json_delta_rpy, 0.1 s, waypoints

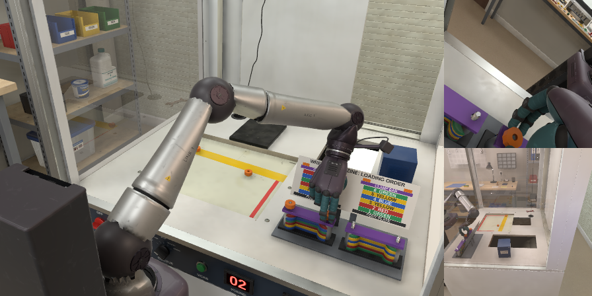R 456 -311 91, 0 0 -100, -100 1 0, 19, tips 15 29 124, 23 64 125, 6 63 125, -10 43 56, -22 42 51. Base. Camera -337 -417 693, 78 40 -49, 46 -89 1

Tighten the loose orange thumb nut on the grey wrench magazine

{"arm": {"position": {"x": -0.1, "y": 0.1, "z": 0.1}, "rotation": {"roll": 0.2, "pitch": 0.3, "yaw": 0.5}, "grip": 0.04, "thumb": {"thumb_x": 1.2, "thumb_y": 3.8, "thumb_z": -1.0}, "index": {"index_x": 0.0, "index_y": -2.0, "index_z": -1.0}, "middle": {"middle_x": 0.0, "middle_y": -1.1, "middle_z": -1.1}, "ring": {"ring_x": -0.2, "ring_y": 0.3, "ring_z": -0.2}, "little": {"little_x": 0.5, "little_y": 0.0, "little_z": 0.0}}, "base": {"forward": 0.0, "left": -0.1, "turn_left": 0.0}}
